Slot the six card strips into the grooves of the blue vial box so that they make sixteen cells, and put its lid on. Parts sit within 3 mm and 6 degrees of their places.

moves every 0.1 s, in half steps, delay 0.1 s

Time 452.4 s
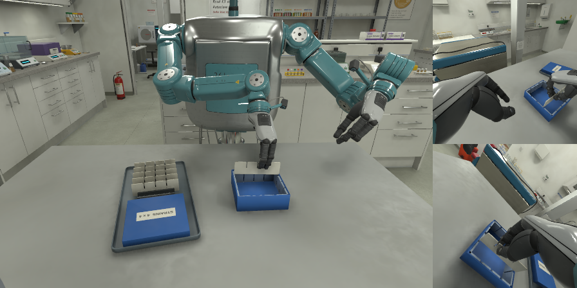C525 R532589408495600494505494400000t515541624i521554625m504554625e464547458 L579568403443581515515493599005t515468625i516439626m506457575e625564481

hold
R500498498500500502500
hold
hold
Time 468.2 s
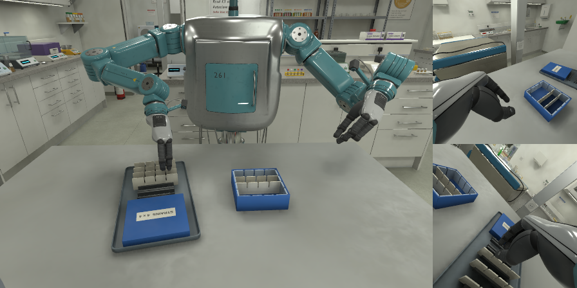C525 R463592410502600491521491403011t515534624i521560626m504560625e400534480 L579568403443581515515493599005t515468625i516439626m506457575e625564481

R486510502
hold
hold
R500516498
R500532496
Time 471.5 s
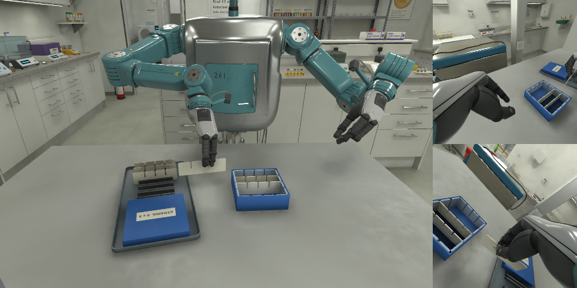C525 R498584401500600492514492401000t515539624i522552626m504553625e425534461 L579568403443581515515493599005t515468625i516439626m506457575e625564481

R602498478498506500500
R600500478498506502500
R592502479500506502500
R584508480500506500500
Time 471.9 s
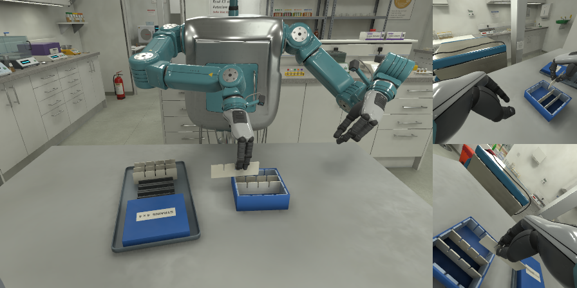C525 R519584396498600492509492401000t515539624i522552626m504553625e447534455 L579569403443581515515493599005t515468625i516439626m506457575e625564481

R570514482498504500500
R557518485498504500500
R531512490
R510504497
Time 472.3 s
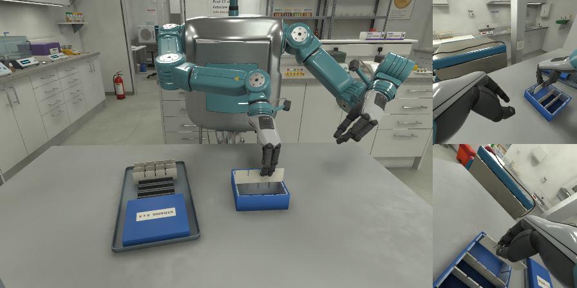C525 R533587393497600492506492400000t515539624i522552626m504553625e466535455 L579569403443581515515493599005t515468625i516439626m506457575e625564481

hold
hold
R500506498500506500500
R500514498502512502500e520496502
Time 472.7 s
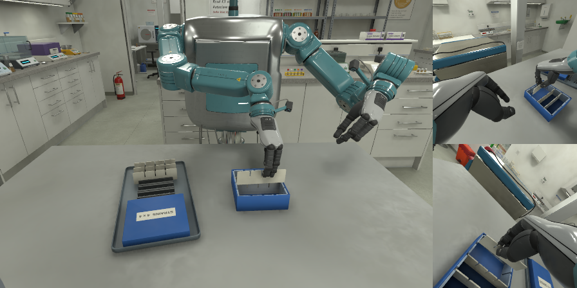C525 R533587392497600491505492400000t515539624i522552626m504553625e468536455 L579569403443581515515493599005t515468625i516439626m506457575e625564481

R500516500502510502500e518498502
R500512500
R502510502
Rt502506498
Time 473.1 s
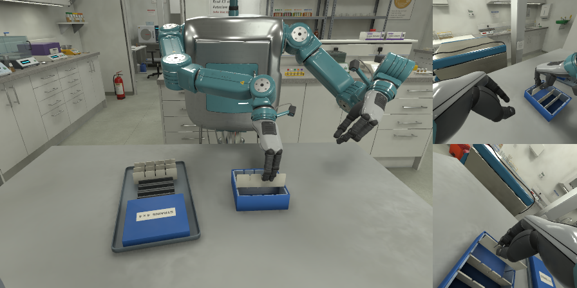C525 R533590392496600493500493400000t515539624i522552626m504553625e471536456 L579569403443581515515493599005t515468625i516439626m506457575e625564481

R502502500500500498500
R498504498500500496500
R496504500500500496500
R496504504
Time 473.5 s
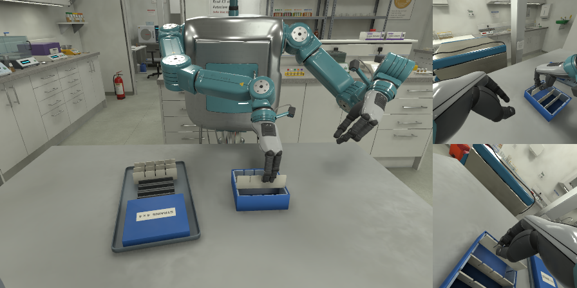C525 R533591392498600492500492400000t516539624i522552626m504553625e470536456 L579569403443581515515493599005t515468625i516439626m506457575e625564481

R498504502502500498500
R498504498
R500504498
R500504500
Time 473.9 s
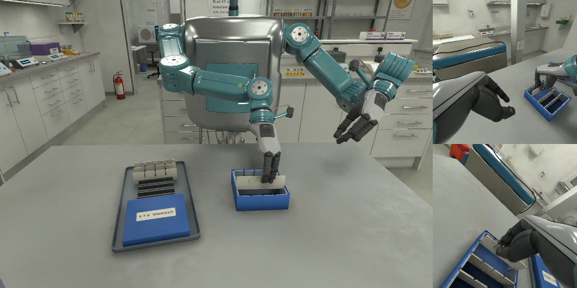C525 R533591392499600493499493400000t516539624i522552626m504553625e469537456 L579569403443581515515493599005t515468625i516439626m506457575e625564481

hold
hold
hold
R500514498502500502500
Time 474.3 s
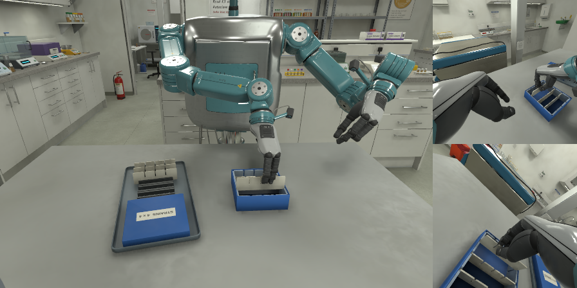C525 R533592393499600493500493400000t516539624i522552626m504553625e469537456 L579569403443581515515493599005t515468625i516439626m506457575e625564481

R500528496504500502500
R502534498504500502500
R500532500
R500528502
